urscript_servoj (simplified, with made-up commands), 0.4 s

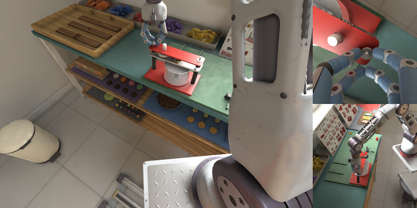R joints -14 31 92 0 57 -71, 873 143 175, 0 0 -100, 9 100 0, 16, tips 19 -12 147, 18 20 147, -18 6 146, -18 -6 146. Torso joints 355. Head -5 56. Camera 301 184 534, 55 -5 -83, -9 -100 0
servoj([-0.2447, 0.5421, 1.6066, 0.0016, 0.9930, -1.2387])
rq_move(224)
set_thumb([0.019, -0.012, 0.147])
set_index([0.018, 0.020, 0.147])
set_middle([-0.018, 0.006, 0.146])
set_ring([-0.018, -0.006, 0.146])
set_torso([0.355])
set_head([-0.0856, 0.9856])

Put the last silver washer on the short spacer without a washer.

servoj([-0.2447, 0.5310, 1.5968, 0.0017, 1.0130, -1.2386])
rq_move(210)
set_thumb([0.019, -0.016, 0.147])
set_index([0.018, 0.024, 0.147])
set_middle([-0.018, 0.011, 0.146])
set_ring([-0.018, -0.010, 0.146])
